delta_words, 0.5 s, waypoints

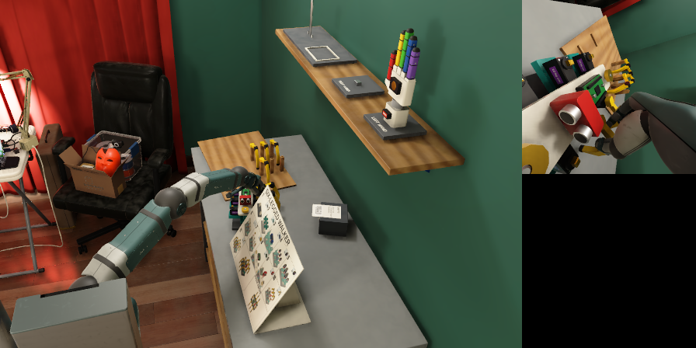R 18 1155 1467, 52 86 1, 1 -2 100, 10, tips 15 29 124, 15 65 125, 7 43 67. Base. Camera 1258, 0 58 81, 100 0 0

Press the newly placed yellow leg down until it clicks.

R left 2 up 24 tipaway 1 cw 2 tipleft 3 close 7t500505500i500495500m500501507 B500500500
